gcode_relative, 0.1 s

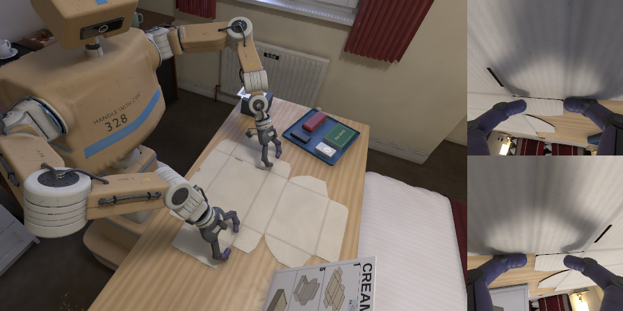R 555 -162 6, 51 20 -84, -8 98 18, 46, tips 0 -31 129, 0 31 131. L 567 191 6, 50 -21 -84, 12 98 -17, 46, tips 0 31 129, 0 -31 130. Base. Camera 644 -485 736, -23 64 -73, 91 41 7

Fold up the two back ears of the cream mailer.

T1 G91 G1 X-3.4 Y-1.8 Z0.1 A0.0 B0.0 C0.4 S49.9
T2 G91 G1 X-6.6 Y-1.9 Z-0.3 A0.0 B0.0 C0.3 S48.4
